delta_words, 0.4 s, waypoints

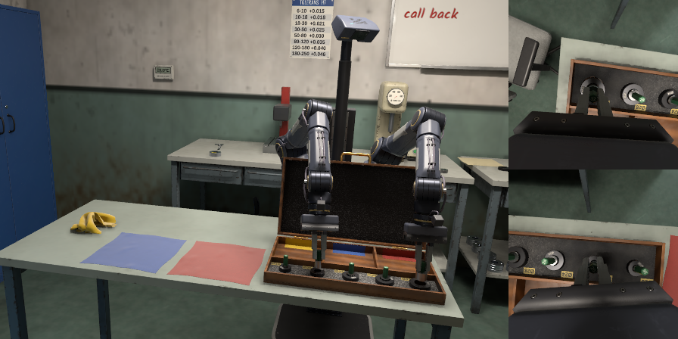R 214 555 1177, -1 91 -41, -100 0 3, 13. L 509 555 1123, -4 97 -24, -99 0 14, 14. Base. Camera 636, 1 24 97, 100 -3 0

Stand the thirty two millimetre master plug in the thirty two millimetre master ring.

R right 1 down 6 near 1 ccw 1 close 13 L down 7 away 1 tipaway 0 close 14 B500501500
